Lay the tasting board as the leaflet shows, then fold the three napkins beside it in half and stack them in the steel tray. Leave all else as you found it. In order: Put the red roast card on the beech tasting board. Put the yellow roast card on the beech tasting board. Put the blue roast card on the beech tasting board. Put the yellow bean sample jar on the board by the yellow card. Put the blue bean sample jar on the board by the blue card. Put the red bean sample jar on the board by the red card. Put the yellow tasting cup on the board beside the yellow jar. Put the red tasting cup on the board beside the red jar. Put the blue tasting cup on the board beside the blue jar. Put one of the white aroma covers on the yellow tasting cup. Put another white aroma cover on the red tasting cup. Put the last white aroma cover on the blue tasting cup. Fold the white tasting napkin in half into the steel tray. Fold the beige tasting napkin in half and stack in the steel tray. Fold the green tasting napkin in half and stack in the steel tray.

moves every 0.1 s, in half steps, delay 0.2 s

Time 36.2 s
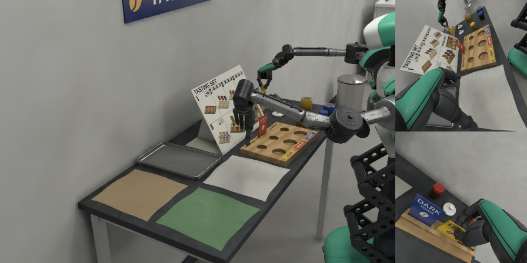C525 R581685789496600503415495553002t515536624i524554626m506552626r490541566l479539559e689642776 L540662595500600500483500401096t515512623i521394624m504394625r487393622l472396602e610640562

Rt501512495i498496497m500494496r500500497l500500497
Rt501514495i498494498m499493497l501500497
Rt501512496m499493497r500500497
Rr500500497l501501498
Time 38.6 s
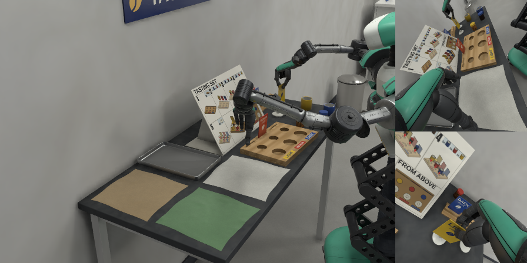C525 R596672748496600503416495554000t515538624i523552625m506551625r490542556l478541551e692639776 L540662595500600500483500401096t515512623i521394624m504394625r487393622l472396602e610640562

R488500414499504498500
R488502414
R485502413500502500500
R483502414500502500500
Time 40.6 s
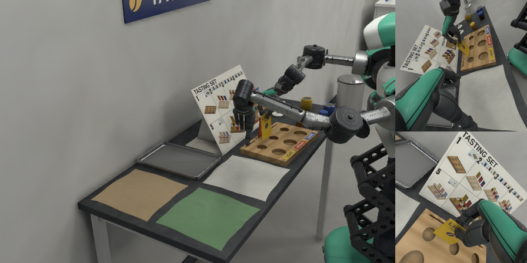C525 R564674664498600503419497559000t515538624i523552626m506551625r490543556l478541551e625631724 L540662595500600500483500401096t515512623i521394624m504394625r487393622l472396602e610640562

R462512514498500501500
R467512511
R478510505
R486508503
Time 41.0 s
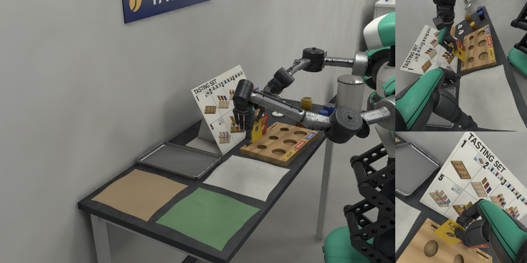C525 R554677665498600503420497559000t515538624i523552626m506551625r490543556l478541551e623632720 L540662595500600500483500401096t515512623i521394624m504394625r487393622l472396602e610640562

hold
hold
R500498500
hold
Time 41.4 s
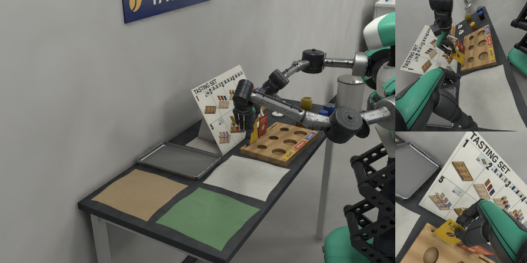C525 R550679666498600502420497559000t515538624i523552626m506551625r490543556l478541551e623634719 L540662595500600500483500401096t515512623i521394624m504394625r487393622l472396602e610640562

hold
R500500500500498500500
R500500500499496503500
R502502499500496504500
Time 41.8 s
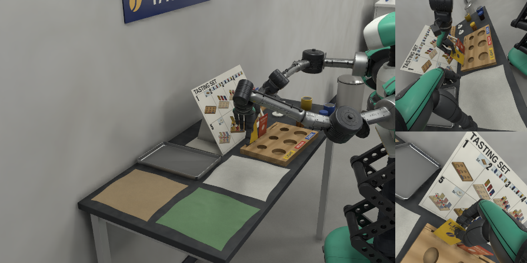C525 R550679666498600502419497559000t515538624i523552626m506551625r490543556l478541551e623634719 L540662595500600500483500401096t515512623i521394624m504394625r487393622l472396602e610640562

R502504499501496506500
R502506499503494505500
R502504499504492507500e503494510
R502504499502492508500i499494497
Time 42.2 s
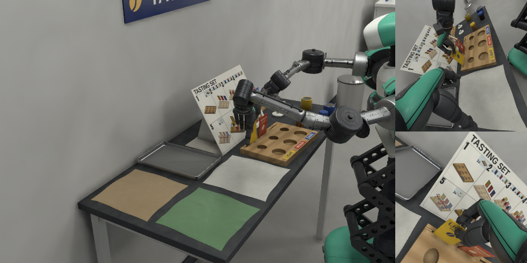C525 R550680666495600503418494557000t515538624i523552626m506551625r490543556l478541551e623634720 L540662595500600500483500401096t515512623i521394624m504394625r487393622l472396602e610640562

R501502497501494506500
R499504498500496504500
R499502498502496504500
R500500500501498502500
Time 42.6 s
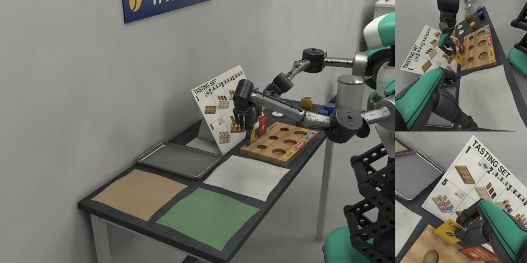C525 R550681665490599504415489552000t515538624i523552625m506551625r490543556l478541551e624633722 L540662595500600500483500401096t515512623i521394624m504394625r487393622l472396602e610640562

Ri499495498
hold
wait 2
R501498502502502499500
R502498504501504497500
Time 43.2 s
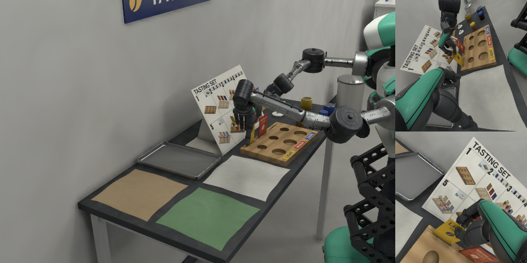C525 R550681665489599504415488551000t515538624i523552625m506551625r490543556l478541551e624634722 L540662595500600500483500401096t515512623i521394624m504394625r487393622l472396602e610640562

R501498502503504496500
R503500501
R503500501502502499500
hold
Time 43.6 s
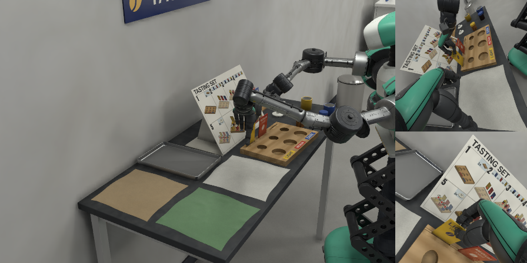C525 R550681666491599506416489553000t515538624i523552625m506551625r490543556l478541551e624633721 L540662595500600500483500401096t515512623i521394624m504394625r487393622l472396602e610640562

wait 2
R499500498
R498498496
R498500496
hold
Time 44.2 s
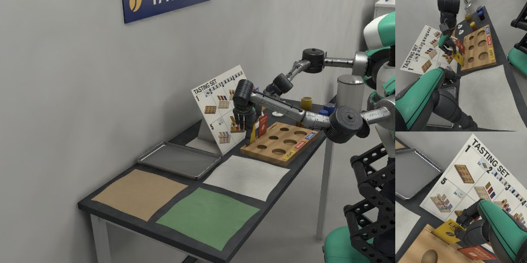C525 R550681666491599506416489554000t515538624i523552625m506551625r490543556l478541551e624634721 L540662595500600500483500401096t515512623i521394624m504394625r487393622l472396602e610640562

R500502500
R501504502
R501506502
R503506501
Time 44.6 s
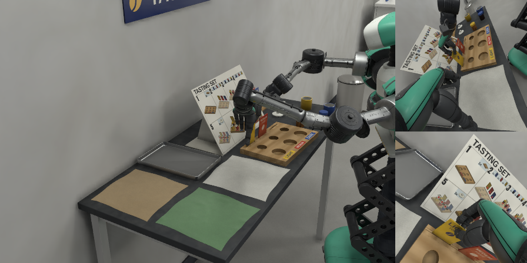C525 R550681665491599506416489553000t515538624i523552625m506551625r490543556l478541551e623634720 L540662595500600500483500401096t515512623i521394624m504394625r487393622l472396602e610640562

R502506499
R502506499
R500506500
R500506500
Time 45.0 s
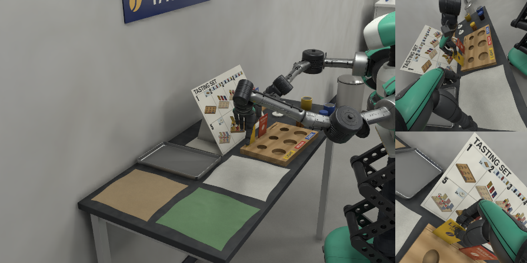C525 R550682665491599506416489553000t515538624i523552625m506551625r490543556l478541551e623634720 L540662595500600500483500401096t515512623i521394624m504394625r487393622l472396602e610640562

R500506500
R502506499
R500506500
R500504500
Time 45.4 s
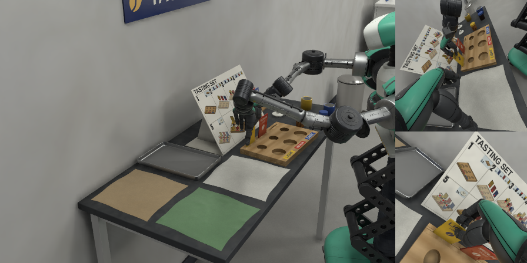C525 R550684665491599506416489553000t515538624i523552625m506551625r490543556l478541551e623635720 L540662595500600500483500401096t515512623i521394624m504394625r487393622l472396602e610640562

R502504499
R503504501
R503504501t499512496i499496499
hold
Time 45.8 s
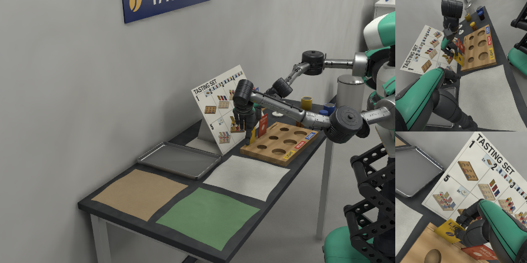C525 R550685665491599506416489554000t515538624i523552625m506551625r490543556l478541551e623636720 L540662595500600500483500401096t515512623i521394624m504394625r487393622l472396602e610640562

R500504500
R500506500
R500500500
hold
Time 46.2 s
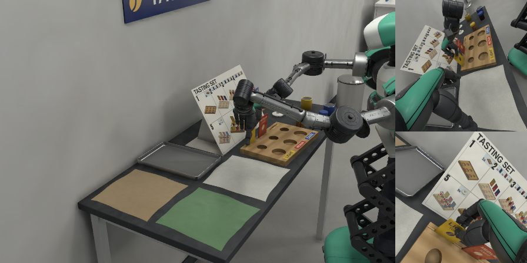C525 R550686665491599506416489553000t515539624i523553626m506551625r490543556l478541551e623636720 L540662595500600500483500401096t515512623i521394624m504394625r487393622l472396602e610640562

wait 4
Rt500508497i499496498m500495497
Rt500503499i500499499m500498499
Rt500499500i500501500m500501500
Rt500499500i500502500
Rt500498500i500502500m500502500
Rt500498500i500503500m500503500
Rt500494500i500507500m500508500r500499501l500499501
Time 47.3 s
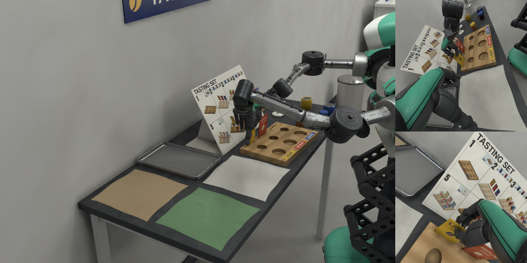C525 R550685665491599506416489553001t515537624i524554625m506552625r490543556l478541551e623636720 L540662595500600500483500401096t515512623i521394624m504394625r487393622l472396602e610640562

Rt500489500i500512500m500514500r500498504l501498503
Rt500488500i500512500m500514500r500499503l501498505
Rt500493500r500499507l500499503
Ri500504500r500499505l500500502
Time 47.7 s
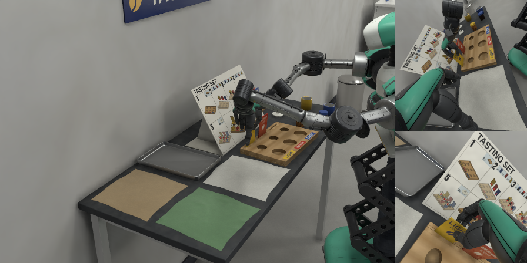C525 R550686665491599506416489553014t515531624i524561625m506560625r490542557l478540552e623636720 L540662595500600500483500401096t515512623i521394624m504394625r487393622l472396602e610640562

Rr500499505l500500502
Rt500500501
Rr500500502
Rl500500502
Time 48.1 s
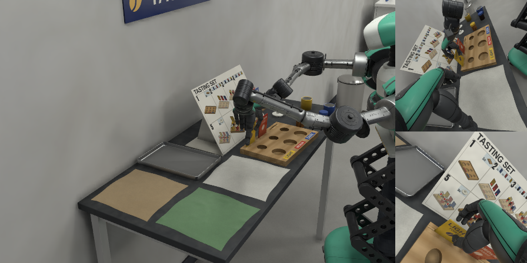C525 R550686665491599506416489553030t515524624i524569625m506569625r490540565l478539556e623636720 L540662595500600500483500401096t515512623i521394624m504394625r487393622l472396602e610640562

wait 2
R500492500l501500501
R500486500l501500501
R501476502
R503468501
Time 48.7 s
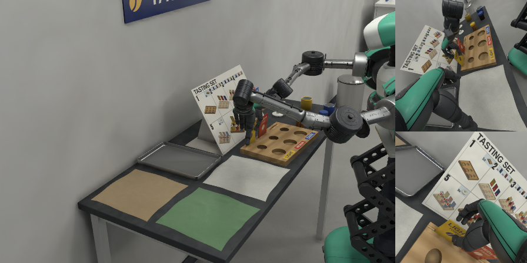C525 R550685665491599506416489553030t515524625i524569625m506570625r490540566l478539559e623636720 L540662595500600500483500401096t515512623i521394624m504394625r487393622l472396602e610640562

R503458501
R506452506
R512460523
R524474544
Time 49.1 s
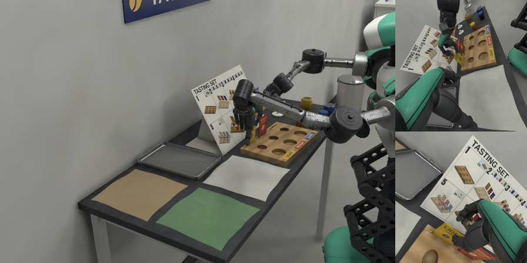C525 R550679665491599506416489554030t515524625i524569625m506570625r490540566l479539559e624633721 L540662595500600500483500401096t515512623i521394624m504394625r487393622l472396602e610640562

R532486564e525488568
R540490578
R545494585
R550498584
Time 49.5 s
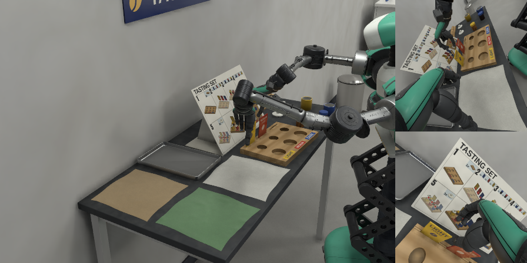C525 R555673673491599506416489553030t515524625i524569625m506570625r490540566l479539559e627631730 L540662595500600500483500401096t515512623i521394624m504394625r487393622l472396602e610640562

R552500583
R552500583e559498575
R547500584e563496571
R542498582
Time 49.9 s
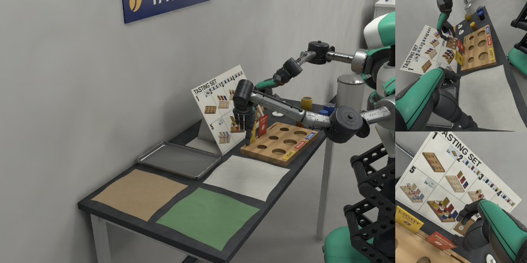C525 R565672691490599506416489553030t515524625i524569625m506570625r490540566l479539559e636631747 L540662595500600500483500401096t515512623i521394624m504394625r487393622l472396602e610640563

R544500581
R545500580
R547500584
R546496586
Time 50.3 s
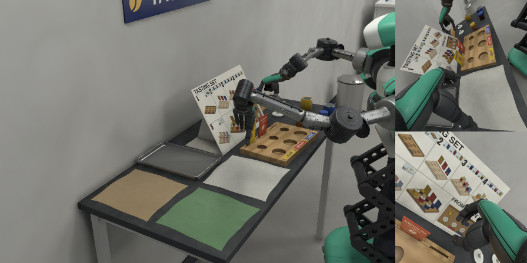C525 R574672708490599506416489553030t515524625i524569625m506570625r490540566l479539559e650632761 L540662595500600500483500401096t515512623i521394624m504394625r487393622l472396602e610640562

R545496583
R543498579e588500532
R537498578e587498526
R533496578
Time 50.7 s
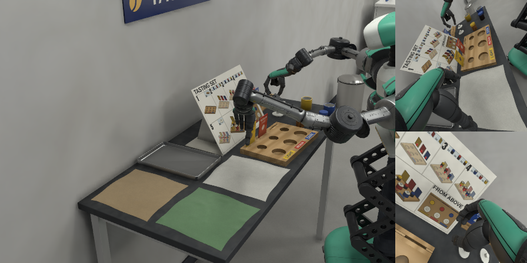C525 R584672726490599506416489553030t515524625i524569625m506570625r490540566l479539559e669634771 L540662595500600500483500401096t515512623i521394624m504394625r487393622l472396602e610640562

R522496575
R509500572
R492500570499500498500
R478502569
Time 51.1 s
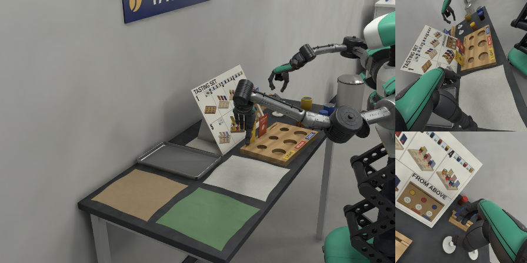C525 R590671742491599506416489553030t515524625i524569625m506570625r490540566l479539559e685634776 L540662595500600500483500401096t515512623i521394624m504394625r487393622l472396602e610640562

R459502567499500498500
R444502564499498498500
R431502562499498498500
R427504559499500498500
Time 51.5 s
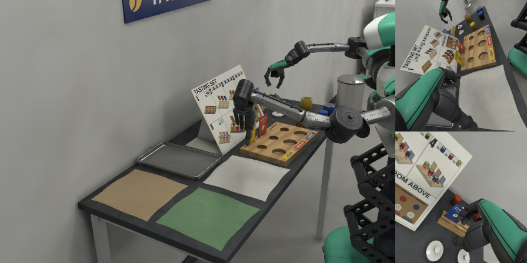C525 R586672756492600505416491553030t515524625i524569625m506570625r490540566l479539559e689635776 L540662595500600500483500401096t515512623i521394624m504394625r487393622l472396602e610640562

R437508552499500498500
R451514540
R471528522
R487542509e495502498
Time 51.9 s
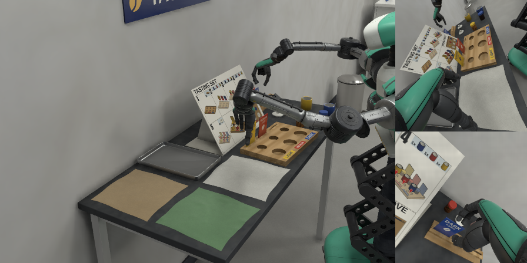C525 R572673769495600504415494553030t515524625i524569625m506570625r490540566l479539559e679635775 L540662595500600500483500401096t515512623i521394624m504394625r487393622l472396602e610640562

R496544502
R500536500
R504530498
R502520499500500500500
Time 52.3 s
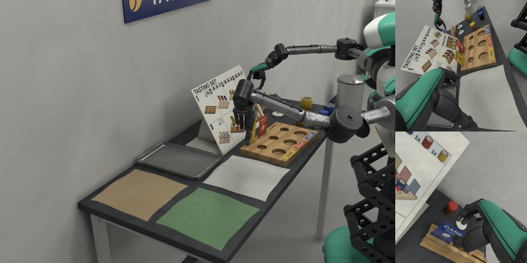C525 R568680772494600504415493553030t515524625i524569625m506570625r490540566l479539559e677635774 L540662595500600500483500401096t515512623i521394624m504394625r487393622l472396602e610640562

hold
hold
hold
R502500499
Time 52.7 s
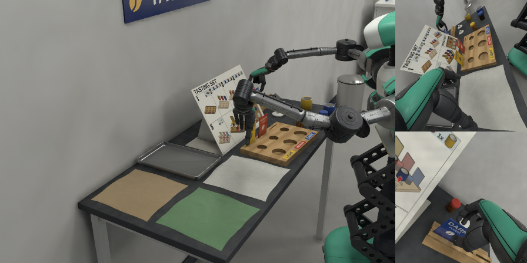C525 R568685772494600504415493553030t515524625i524569625m506570625r490540566l479539559e677637774 L540662595500600500483500401096t515512623i521394624m504394625r487393622l472396602e610640563

Rt500504500i500498500m500497500
Rt500506500i500495500m500495500
Rt500506500m500495500
Rt500506500i500495500m500495500
Rt500505500i500495500m500495500
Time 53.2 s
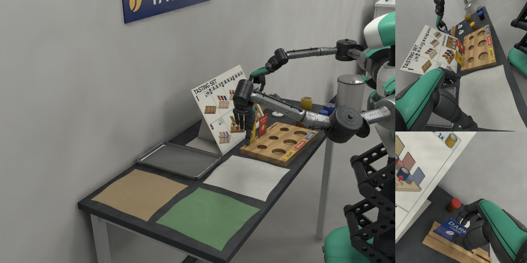C525 R569685772494600504415493553023t515528625i524566625m506566625r490540566l479539559e677637774 L540662595500600500483500401096t515512623i521394624m504394625r487393622l472396602e610640563

Rt500505500i500495500m500495500
Rt500505500i500495500m500495500
Rt500506500i500495500m500495500
Rt500506500i500495500m500495500
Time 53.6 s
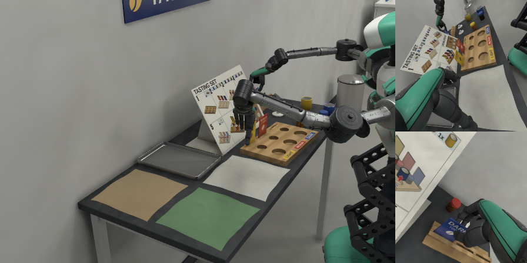C525 R569685772494600504415493553011t515534625i524560625m506560626r490540566l479539559e677637774 L540662595500600500483500401096t515512623i521394624m504394625r487393622l472396602e610640563

Rt500506500i500495500m500495500
Ri500495500m500494500
Rt500504499i500499500m500498499
Rt501510496i499497498m500497497r500500498l500500499
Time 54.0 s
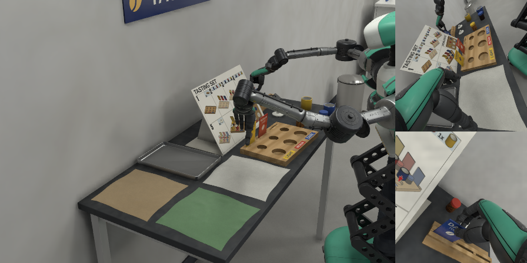C525 R569685772494600504415493553001t515539625i524555626m506555626r490540566l479539559e677637774 L540662595500600500483500401096t515512623i521394624m504394625r487393622l472396602e610640563

Rt501516494i498495497m500495496r500500497l500500497
Rt501516493i498493497m499493496
R500498500t501515494r500500497
R500492500r500500497l501501498
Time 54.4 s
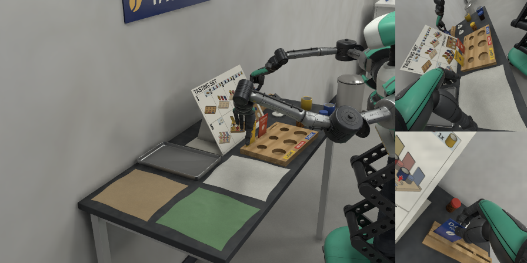C525 R569685772494600504415493553000t515541625i523555625m507555625r490540564l479539558e677637774 L540662595500600500483500401096t515512623i521394624m504394625r487393622l472396602e610640563

R501486502t502514495l501501498
R500478500r500500497l501501498
R500472500l500500498
R501464497r500501497l500500498
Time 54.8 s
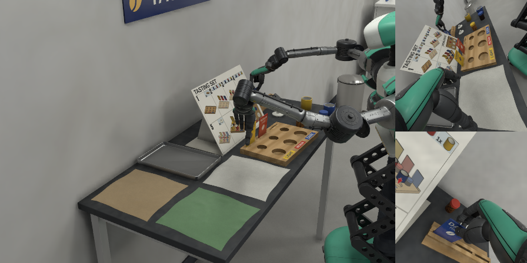C525 R569683772494600504415493552000t515542624i523555625m506555625r490540561l479540555e677636774 L540662595500600500483500401096t515512623i521394624m504394625r487393622l472396602e610640563

R506462494
R519468485m500493497r500501498l500501498
R536478474
R553488463
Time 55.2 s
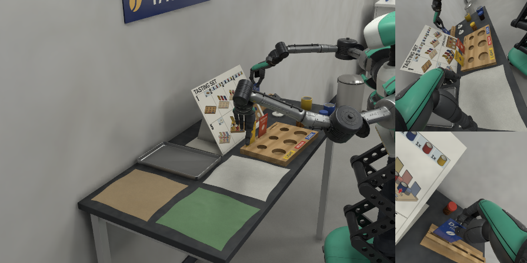C525 R569676771494600504415493552000t515541624i523555625m506555625r490541558l479540553e677635774 L540662595500600500483500401096t515512623i521394624m504394625r487393622l472396602e610640563

R562492451r499501499l500501499
R567496443
R568494441
R563494444r500502499
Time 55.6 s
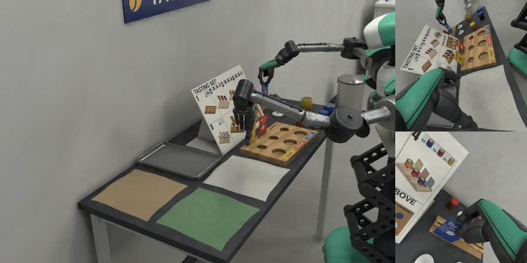C525 R580674763494600504415492553000t515541624i523555625m506555625r490542557l478542551e684635776 L540662595500600500483500401096t515512623i521394624m504394625r487393622l472396602e610640563

R554496444
R540500440
R525500432
R506500426500502500500
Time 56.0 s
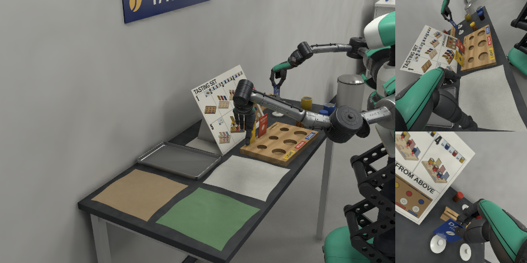C525 R593673751494600504415492553000t515541624i523555625m506555625r490543556l478542551e692635776 L540662595500600500483500401096t515512623i521394624m504394625r487393622l472396602e610640563

R491500423e437490493
R476502422500502500500
R469504421503502501500
R469508421
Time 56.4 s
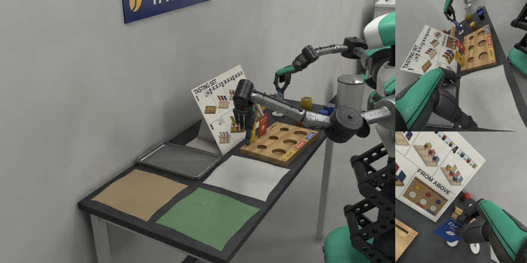C525 R593673735493600505416492553000t515541624i523555625m506555625r490543556l478542551e685634776 L540662595500600500483500401096t515512623i521394624m504394625r487393622l472396602e610640563

R470506423501502502500
R473504428e423492466
R477504435501502502500
R481504447
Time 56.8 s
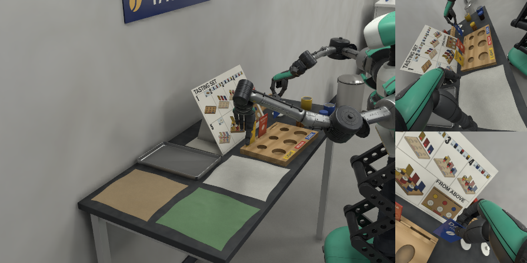C525 R587674719493600506417491555000t515541624i523555625m506555625r490543556l478542551e667634771 L540662595500600500483500401096t515512623i521394624m504394625r487393622l472396602e610640563

R484508458
R490512473498502501500
R495516487
R500516496
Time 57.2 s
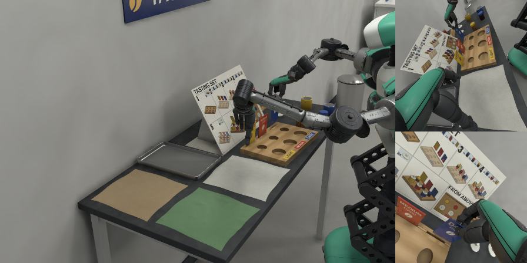C525 R582676709492599506417490555000t515541624i523555625m506555625r490543556l478542551e655633764 L540662595500600500483500401096t515512623i521394624m504394625r487393622l472396602e610640563

R500514500
R500508500
R500502500
hold
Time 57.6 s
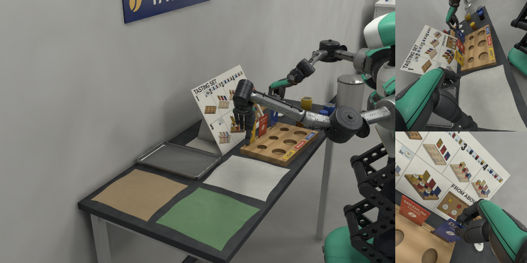C525 R582679708492600506418490556000t515541624i523555625m506555625r490543556l478542551e653634763 L540662595500600500483500401096t515512623i521394624m504394625r487393622l472396602e610640563

hold
R500502500
R497504499
R496506497
R498506496
R499504498
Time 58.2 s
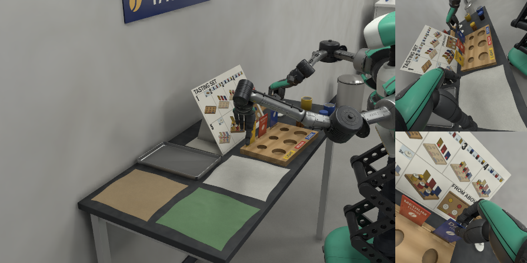C525 R582680708492600506418490556000t515541624i523555625m506555625r490543556l478542551e653635763 L540662595500600500483500401096t515512623i521394624m504394625r487393622l472396602e610640563

R499502498
hold
hold
hold
